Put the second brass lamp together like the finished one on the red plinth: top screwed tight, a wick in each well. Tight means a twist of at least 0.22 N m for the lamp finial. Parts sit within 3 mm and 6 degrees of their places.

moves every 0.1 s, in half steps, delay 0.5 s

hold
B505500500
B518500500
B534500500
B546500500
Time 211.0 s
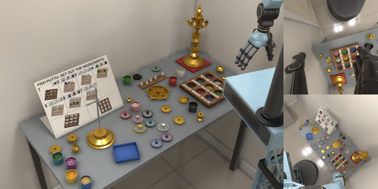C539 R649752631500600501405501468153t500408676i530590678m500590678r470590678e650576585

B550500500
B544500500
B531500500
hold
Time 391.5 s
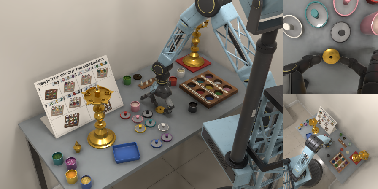C539 R525818610500600500434500575052t500461661i530625657m500536663r470625656e570647578

Rt500506497
hold
hold
Rt500498501
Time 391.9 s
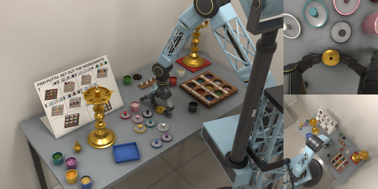C539 R525819610500600500434500575053t500461661i530625657m500536663r470625656e569648578

Rt500501501i500498502m500492498r500498502
Rt500506499i500495505m500484494r500494505
Rt500504499i500493506m500489496r500492507
Rt500505498i500493506r500493506
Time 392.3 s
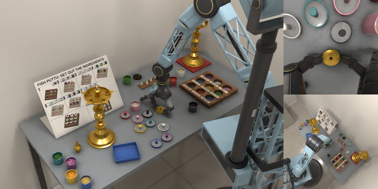C539 R525819610500600500434500575048t500466658i530625657m500537663r470625656e569648578

Rt500506497i500494505m500491497r500494505
Rt500507497m500490497r500496503
Ri500497502m500489496r500497502
hold
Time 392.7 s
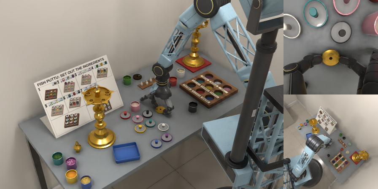C539 R525819610500600500434500575046t500464659i530619662m500533662r470619662e569648578

Rt500509496i500498501m500487495r500500499
R500498500i500496503r500501499
R500496500i500494504m500486495
R502494500t500510496i500494504m500485495r500502499
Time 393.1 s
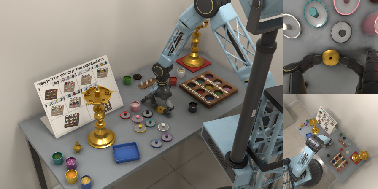C539 R525819610500600500434500575046t500465659i530614666m500533662r470612668e569648578

R502494500m500484494
R500492500t500511495i500496502m500483493r500502499
R500492500
R500490500t500512495i500496502m500482493r500498501
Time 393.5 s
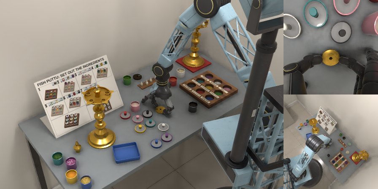C539 R525818610500600500434500575046t500465659i530609669m500533662r470608670e570648578

Ri500494503
hold
R500498500i500495503
Ri500495502
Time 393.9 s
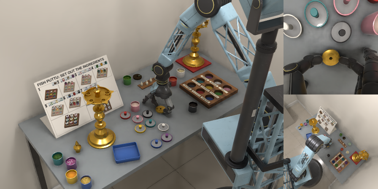C539 R526817610500600500434500575046t500465659i530604672m500533662r470609670e570647578

R500496500
R500488500
R500476500
R498454498500498500500
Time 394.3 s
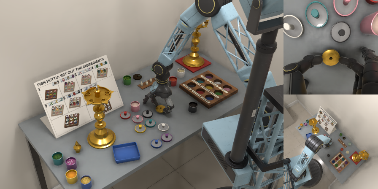C539 R526817610500600500434500575046t500465659i530599675m500533662r470604673e571646577

R495434495500496500500
R487422490500492500500
R482418485500488500500
R476418481500488500500
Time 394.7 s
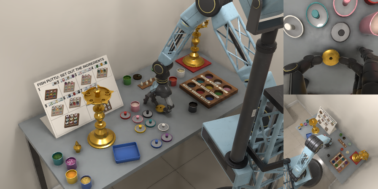C539 R525814610500600500434500575046t500465659i530595676m500533662r470603673e572645576

R471418478498490500500
R467420475498494500500
R463424475498496500500
R460426470500496498500
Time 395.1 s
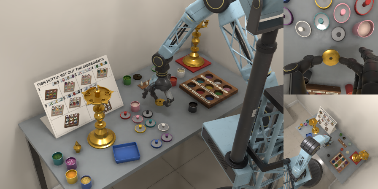C539 R523800608500600500430499571046t500465659i530595676m500533662r470603673e579637569

R458428470
R456428470500498500500
R456430470
R452432467
